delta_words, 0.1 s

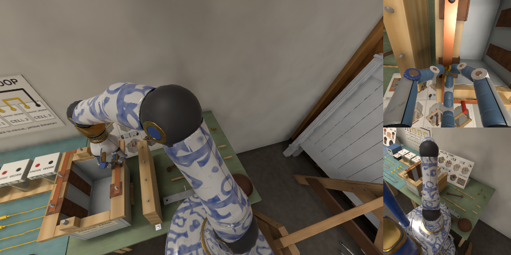R -300 546 318, 0 100 0, -99 0 17, 12, tips 0 -14 145, 13 6 145, -10 10 145. Base. Camera 773, 0 74 67, 100 0 0

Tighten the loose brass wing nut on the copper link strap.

R right 1 away 1 cw 29 close 12t500508496i489496494m507491495 B500500500
